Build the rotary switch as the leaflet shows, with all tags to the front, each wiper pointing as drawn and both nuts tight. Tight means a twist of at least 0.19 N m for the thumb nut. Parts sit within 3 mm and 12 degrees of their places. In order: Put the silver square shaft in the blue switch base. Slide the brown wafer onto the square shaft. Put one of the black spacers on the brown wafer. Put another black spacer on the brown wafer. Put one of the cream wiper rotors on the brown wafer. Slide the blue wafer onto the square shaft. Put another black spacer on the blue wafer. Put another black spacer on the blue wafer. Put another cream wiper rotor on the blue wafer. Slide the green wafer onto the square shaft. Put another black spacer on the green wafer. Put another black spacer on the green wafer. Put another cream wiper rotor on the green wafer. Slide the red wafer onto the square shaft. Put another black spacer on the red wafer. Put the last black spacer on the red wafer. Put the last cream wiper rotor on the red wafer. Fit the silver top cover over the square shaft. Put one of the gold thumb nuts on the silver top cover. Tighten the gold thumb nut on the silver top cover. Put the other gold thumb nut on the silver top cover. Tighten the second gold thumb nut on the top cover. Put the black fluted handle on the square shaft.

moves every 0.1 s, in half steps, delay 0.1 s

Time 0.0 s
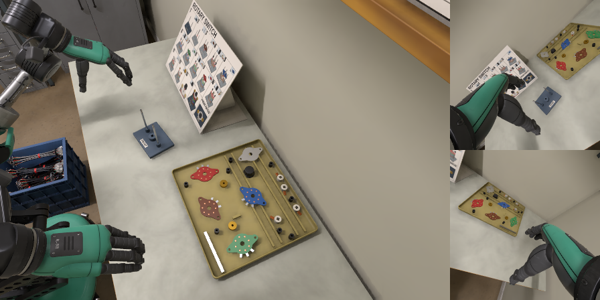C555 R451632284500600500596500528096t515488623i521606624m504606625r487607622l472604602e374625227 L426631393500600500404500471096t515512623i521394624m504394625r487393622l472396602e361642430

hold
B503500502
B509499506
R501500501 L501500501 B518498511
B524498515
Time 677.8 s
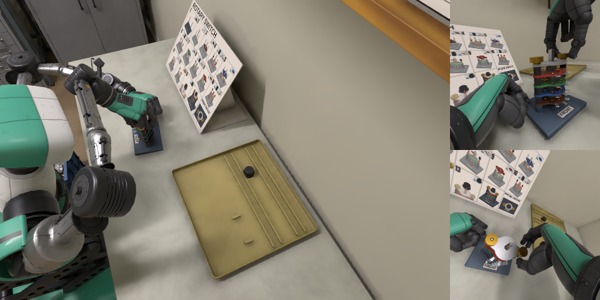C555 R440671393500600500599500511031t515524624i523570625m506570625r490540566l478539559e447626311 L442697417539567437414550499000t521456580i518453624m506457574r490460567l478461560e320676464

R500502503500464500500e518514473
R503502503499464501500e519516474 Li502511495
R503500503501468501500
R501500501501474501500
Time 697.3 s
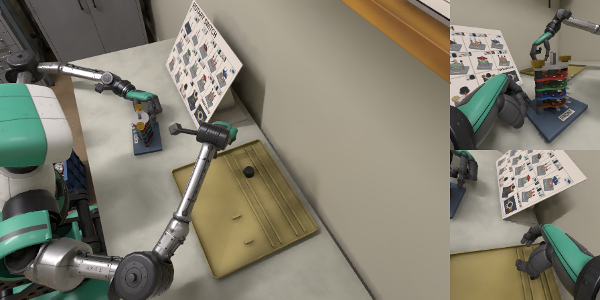C555 R502678376499600500518500598038t515520624i524573625m506573625r490540566l479539559e465659282 L442695417538567437413549499000t521456580i518452625m506457574r490460567l478461560e320675463

R575538480500474497500
R575540480501478499500
R570538481500482500500
R558530486499484499500
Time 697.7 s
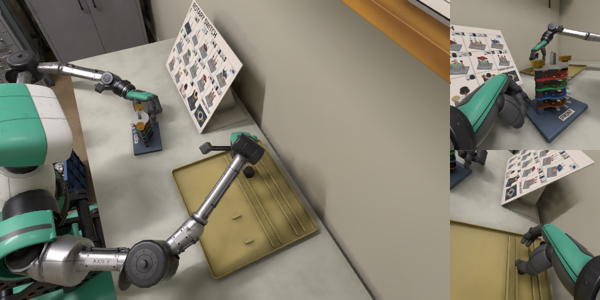C555 R517686372500600500499500600038t515520624i524573625m506573625r490540566l479539559e467664290 L442695417538567437413549499000t521456580i518452625m506457574r490460567l478461560e320675463

R541520489500488497500
R524510492
R510502496500498500500
hold
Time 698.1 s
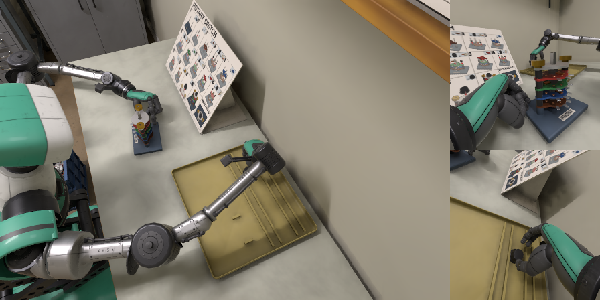C555 R526691369500600500490500600038t515520624i524573625m506573625r490540566l479539559e467664299 L442695417538567437413549499000t521456580i518452625m506457574r490460567l478461560e320675463

R500498500
hold
hold
R498498496
R497500494
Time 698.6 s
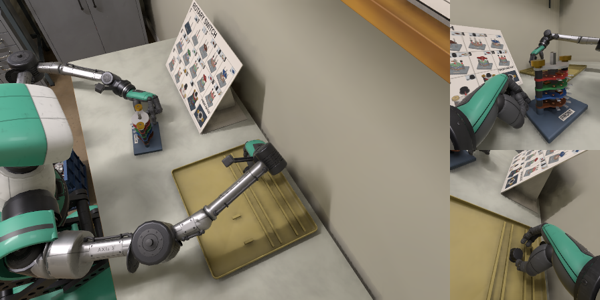C555 R527691369500600500490500599038t515520624i524573625m506573625r490540566l479539559e467664299 L442695417538567437413549499000t521456580i518452625m506457574r490460567l478461560e320675463

R497504494
R498508496
R500510497
R499512499
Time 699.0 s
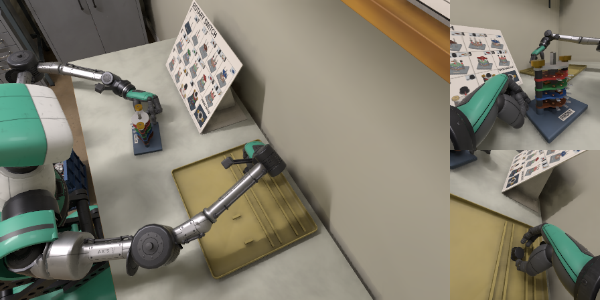C555 R526692368500600500490500599038t515520624i524573625m506573625r490540566l479539559e467665298 L442695417538567437413549499000t521456580i518452625m506457574r490460567l478461560e320675463

R499514499e501500490
R500514500
R501510499
R500508500
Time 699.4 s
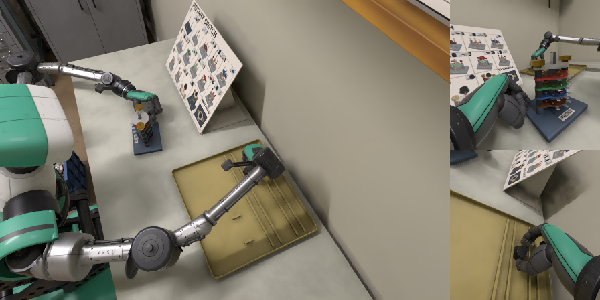C555 R526694368500600500490500599038t515520624i524573625m506573625r490540566l479539559e467666296 L442696417538567437413549499000t521456580i518452625m506457574r490460567l478461560e320676464

R499506499
R499504499
hold
hold
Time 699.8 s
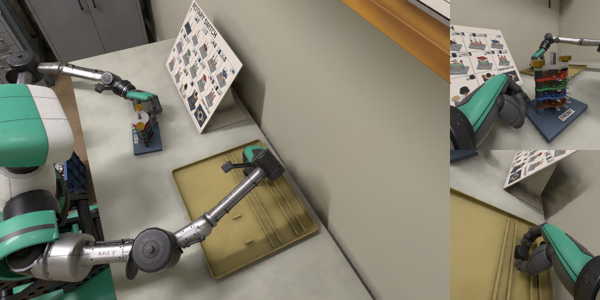C555 R526696368500600500490500599038t515520624i524573625m506573625r490540566l479539559e468666295 L442695417538567437413549499000t521456580i518452625m506457574r490460567l478461560e320676464

hold
hold
hold
R499496499
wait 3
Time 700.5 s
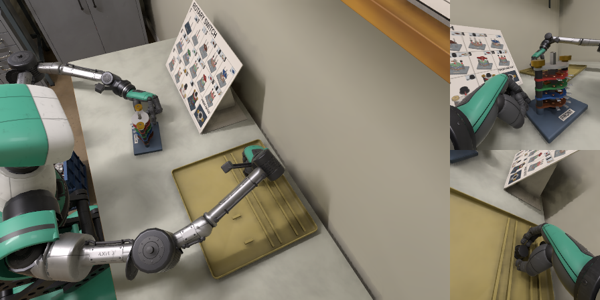C555 R526696368500600500490500599038t515520624i524573625m506573625r490540566l479539559e467666295 L442695417538567437413549499000t521456580i518452625m506457574r490460567l478461560e320676464

R497502500t500501500i500499500m500498500
R499504501t500504500i500496500m500496500
R499506501m500496500
R500504500i500496500m500496500
Rt500503500i500496500m500496500
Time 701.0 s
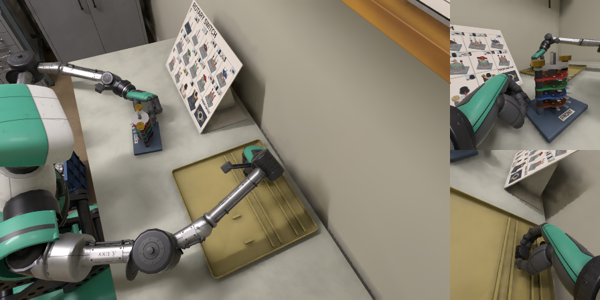C555 R526697368500600500490500599032t515523624i524569625m506570625r490540566l479539559e468667295 L442695417538567437413549499000t521456580i518452625m506457574r490460567l478461560e320676464

Rt500503500m500496500
R500500500i500496500m500496500
Rt500498500i500496500m500501500
Ri500499500
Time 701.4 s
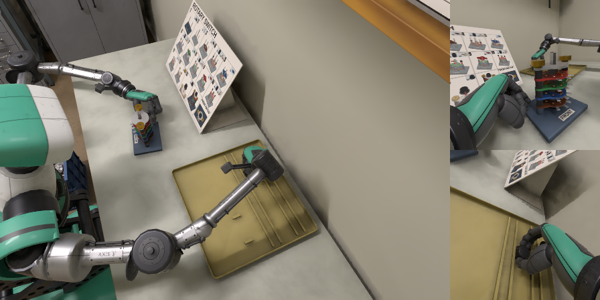C555 R526697368500600500490500599027t515524624i524566625m506566625r490540566l479539559e468667295 L442695417538567437413549499000t521456580i518452625m506457574r490460567l478461560e320676464

Rt500505499m500498499
Rt501509499i499499499m500495499r500500497l500501498
Rt500506500i500499500m500497500l500500497
Rm500497499r500500497
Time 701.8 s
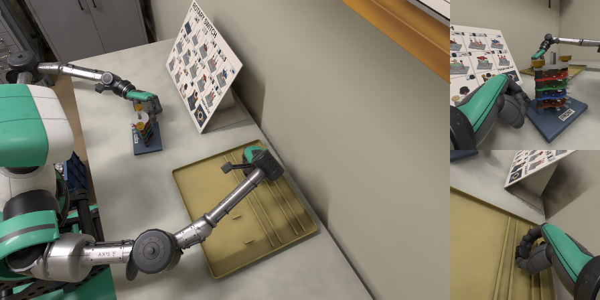C555 R526697368500600500490500599026t515525624i523565625m506566625r490540565l479539558e468667295 L442695417538567437413549499000t521456580i518452625m506457574r490460567l478461560e320676464

Rt500505499i500497499r500500497l500500498
Rt500506499m500496499r500500497l501501498
Rt500507498l501501498
Rt500508498i499496499m500495499r500500497l501501498
R500496500l500500498
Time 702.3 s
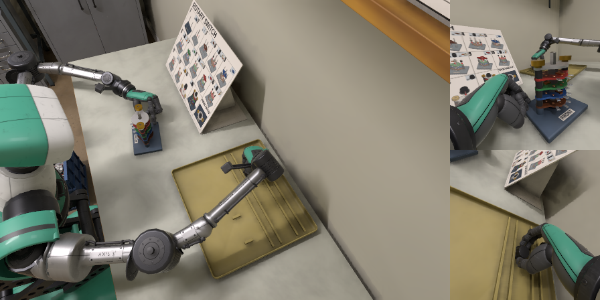C555 R526697368500600500490500599026t515525624i524565625m506566625r490540560l479540555e468667295 L442695417538567437413549499000t521456580i518452625m506457574r490460567l478461560e320676464

R500490500t500508498r500501497l500500498
R500480500t500509498l500501498
R500470500m500495498
R497458500500502500500t501509498r500501499l500501499
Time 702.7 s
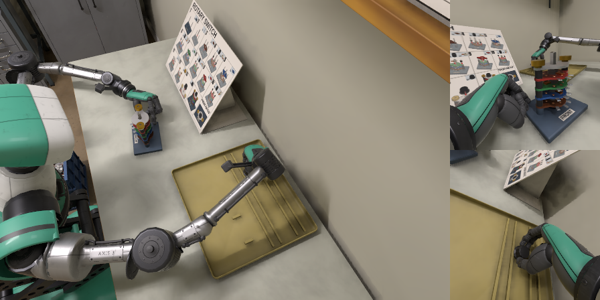C555 R526693368500600500490500599025t515525624i523565625m506566625r490541557l479541552e467665296 L442695417538567437413549499000t521456580i518452625m506457574r490460567l478461560e320676464

R492448503501504501500r500501499
R473444508502506504500t501510498l500501499
R454444517502506507500i500496499r499501499
R434448526502508507500m500494498
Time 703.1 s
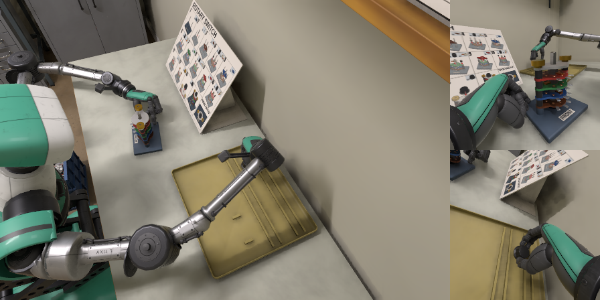C555 R523684369498600501493499600025t515525624i523565625m507566625r490542557l479542551e467662296 L442695417538567437413549499000t521456580i518452625m506457574r490460567l478461560e320676464

R421452530503508508500e495484465
R419454530504510510500t500511498i499495499
R423454529503512511500m499494498
R430456527503516514500
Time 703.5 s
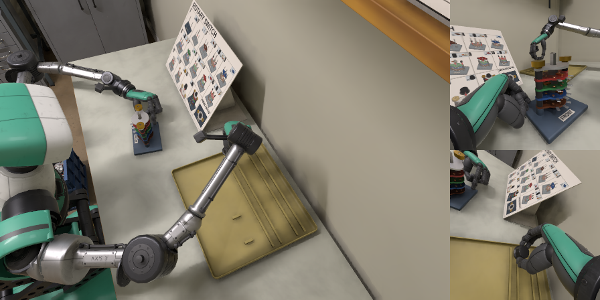C555 R507674376492600503500497600025t515525624i524564625m507566625r490542556l478542551e466659290 L442695417538567437413549499000t521456580i518452625m506457574r490460567l478461560e320675463

R433456527505516515500t501511498
R431456526507518515500
R427456527507518515500e495482487
R427460527506518517500e494480489
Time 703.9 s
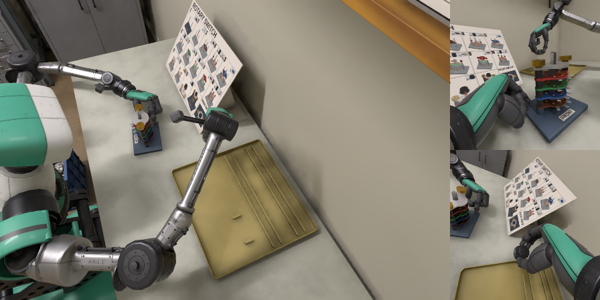C555 R492665381483598508513494599025t515525624i524564625m506566625r490542556l478542551e465657287 L442695417538567437413549499000t521456580i518452625m506457574r490460567l478461560e320675464

R429468529505516515500e494484492
R427474527505516515500e494488492
R424480527506516517500e496488490
R423488526506516514500
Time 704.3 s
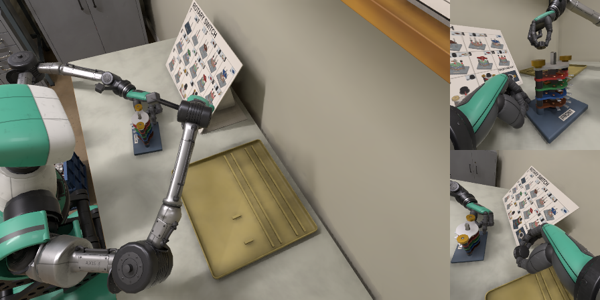C555 R476659388473595514525493596025t515525624i524565625m506565625r490542556l478542551e464653285 L442695417538567437413549499000t521456580i518452625m506457574r490460567l478461560e320676464

R424494527505516513500
R427498530505514513500
R429498531505514513500
R424496527505514513500
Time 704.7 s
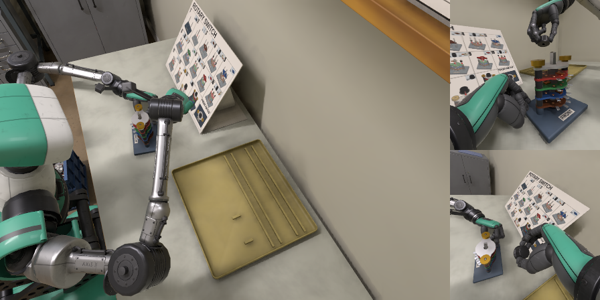C555 R461658394466592521536492593025t515525624i524565625m506565625r490542556l478542551e463651284 L442695417538567437413549499000t521456580i518452625m506457574r490460567l478461560e320675463

R421496524505514513500e493480502
R430498521505512513500e492478503
R441498518504510510500
R456500514502508507500
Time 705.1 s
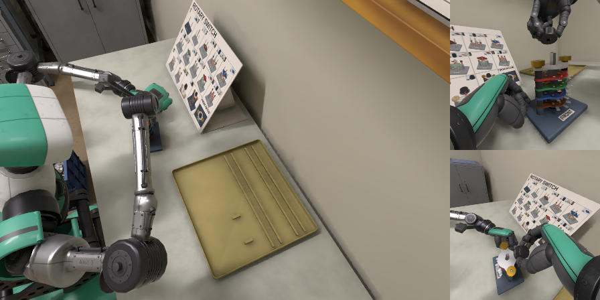C555 R445657399461588527546493589025t515525624i524564625m506565625r490542556l478542551e462647284 L442695417538567437413549499000t521456580i518452625m506457574r490460567l478461560e320675463

R466498509502504504500
R482498505
R493500502
hold
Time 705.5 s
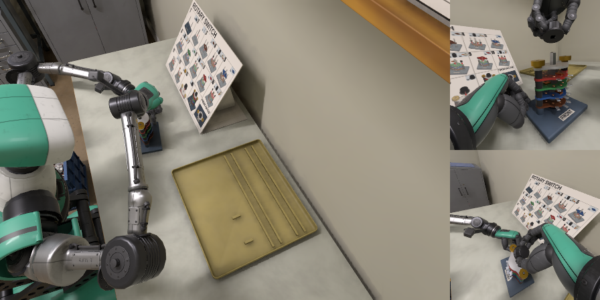C555 R440657401460587529548493587025t515525624i524564625m506565625r490542556l478542551e461646286 L442695417538567437413549499000t521456580i518452625m506457574r490460567l478461560e320676464

hold
R500498500499504499500
R500498500496508499500
R497498500491514495500
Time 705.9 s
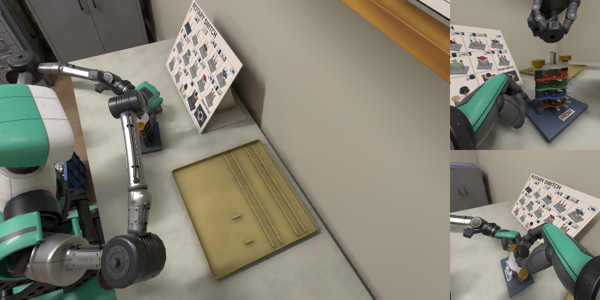C555 R440657401460587529550494586025t515525624i524564625m506565625r490542556l478542551e461645286 L442695417538567437413549499000t521456580i518452625m506457574r490460567l478461560e320676464

R496498502488520492500
R493498502487526490500
R493500502484528490500
R494500500483528489500
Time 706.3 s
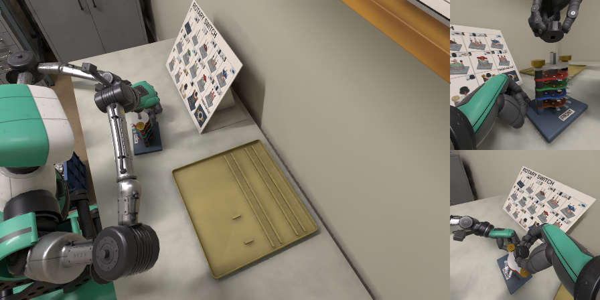C555 R439657401469591527562498578025t515525624i524564625m506565625r490542556l478542551e458640288 L442695417538567437413549499000t521456580i518452625m506457574r490460567l478461560e320676464

R496502502483528489500e485474536
R494504503483528489500t500511497i499496499e491484544
R496506504484528490500e493488548
R494504503484528490500e488486550
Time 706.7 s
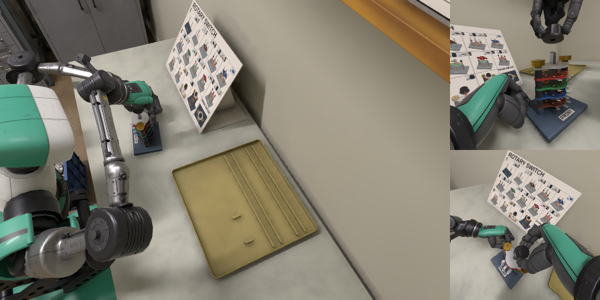C555 R439658401481596521577502564025t515526624i524565625m506565625r490542556l478542551e455634295 L442695417538567437413549499000t521456580i518452625m506457574r490460567l478461560e320676464

R494506503483528489500e487488551
R493508504483528489500e480482550
R496506504483528489500
R494506503484526490500
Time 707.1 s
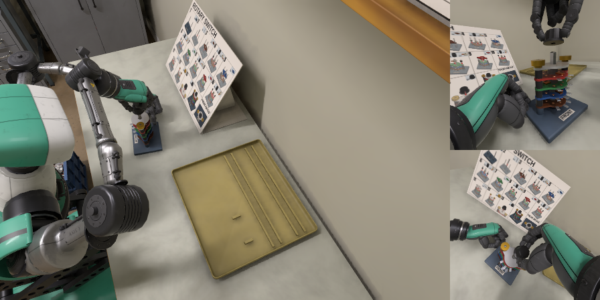C555 R438660402491599512588502547025t515526624i523565625m506566625r490542556l478542551e452631305 L442695417538567437413549499000t521456580i518452625m506457574r490460567l478461560e320676464

R496506502486524492500
R497508503487520493500
R497508503490516493500
R497508503493512496500
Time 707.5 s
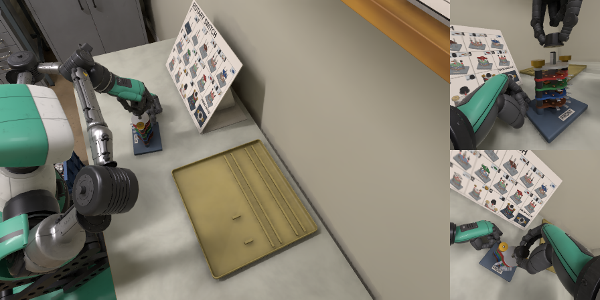C555 R438661402498600503595501532025t515526624i523565625m506566625r490542556l478542551e447626313 L442695417538567437413549499000t521456580i518452625m506457574r490460567l478461560e320676464

R499506501494508497500
hold
R499502499
hold
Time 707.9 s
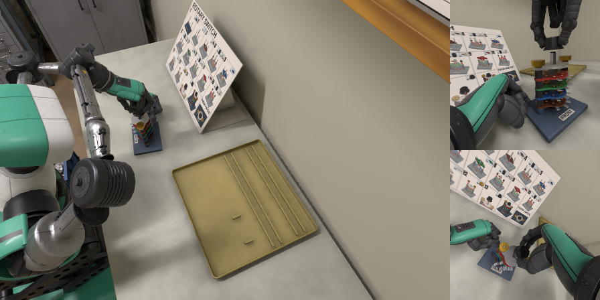C555 R438662402500600500596500527025t515526624i523565625m506566625r490542556l478542551e445626316 L442695417538567437413549499000t521456580i518452625m506457574r490460567l478461560e320676464

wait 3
R499498501
R497500503
hold
R497502500
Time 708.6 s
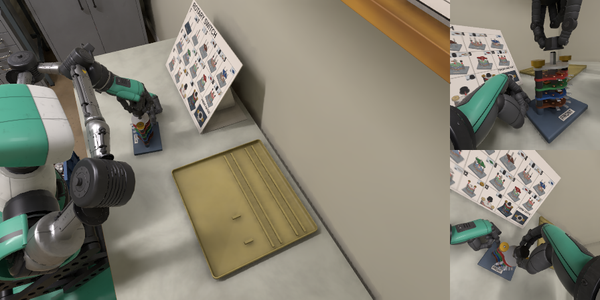C555 R437663402500600500596500527025t515526624i523565625m506566625r490542556l478542551e445626317 L442695417538567437413549499000t521456580i518452625m506457574r490460567l478461560e320676464

R499502499
R499504499
hold
R500502500
